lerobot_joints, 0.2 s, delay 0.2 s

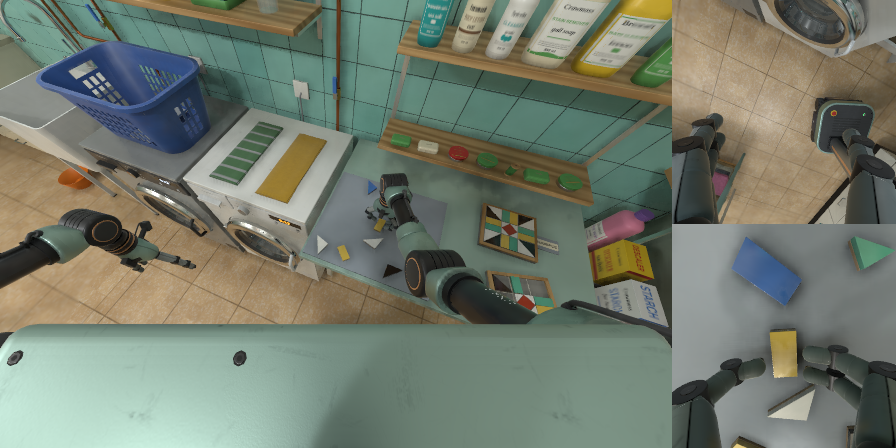R joints 31 -6 48 -6 -80 124, 568 -174 29, 0 0 -100, -50 -87 0, 35, tips 0 -27 129, 12 26 130, -12 26 130. L joints -30 80 103 73 -63 105, 347 512 156, 0 0 -100, 0 -100 0, 126, tips 0 75 145, 12 -74 147, -12 -74 147. Torso joints 856. Base. Camera 121 3 801, 50 0 -87, 0 -100 0
{"right_j1.pos": 31.3, "right_j2.pos": -6.5, "right_j3.pos": 48.5, "right_j4.pos": -5.7, "right_j5.pos": -80.1, "right_j6.pos": 124.3, "right_grip.pos": 28, "right_thumb_x.pos": 0.0, "right_thumb_y.pos": -26.6, "right_thumb_z.pos": 129.3, "right_index_x.pos": 11.5, "right_index_y.pos": 25.9, "right_index_z.pos": 130.5, "right_middle_x.pos": -11.5, "right_middle_y.pos": 26.1, "right_middle_z.pos": 130.4, "left_j1.pos": -29.8, "left_j2.pos": 79.9, "left_j3.pos": 103.2, "left_j4.pos": 73.0, "left_j5.pos": -63.3, "left_j6.pos": 104.6, "left_grip.pos": 100, "left_thumb_x.pos": 0.0, "left_thumb_y.pos": 75.1, "left_thumb_z.pos": 145.4, "left_index_x.pos": 11.5, "left_index_y.pos": -74.1, "left_index_z.pos": 146.5, "left_middle_x.pos": -11.5, "left_middle_y.pos": -74.1, "left_middle_z.pos": 146.5, "t1.pos": 856.0, "forward.pos": 0.0, "left.pos": 0.0, "turn_left.pos": 0.0}

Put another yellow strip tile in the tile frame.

{"right_j1.pos": 31.2, "right_j2.pos": -6.5, "right_j3.pos": 48.3, "right_j4.pos": -5.6, "right_j5.pos": -79.5, "right_j6.pos": 124.4, "right_grip.pos": 28, "right_thumb_x.pos": 0.0, "right_thumb_y.pos": -26.4, "right_thumb_z.pos": 129.5, "right_index_x.pos": 11.5, "right_index_y.pos": 26.0, "right_index_z.pos": 130.2, "right_middle_x.pos": -11.5, "right_middle_y.pos": 26.3, "right_middle_z.pos": 130.1, "left_j1.pos": -29.7, "left_j2.pos": 79.8, "left_j3.pos": 103.2, "left_j4.pos": 73.0, "left_j5.pos": -63.4, "left_j6.pos": 104.5, "left_grip.pos": 100, "left_thumb_x.pos": 0.0, "left_thumb_y.pos": 75.2, "left_thumb_z.pos": 145.4, "left_index_x.pos": 11.5, "left_index_y.pos": -74.1, "left_index_z.pos": 146.5, "left_middle_x.pos": -11.5, "left_middle_y.pos": -74.1, "left_middle_z.pos": 146.5, "t1.pos": 856.0, "forward.pos": 0.1, "left.pos": 0.0, "turn_left.pos": 0.0}
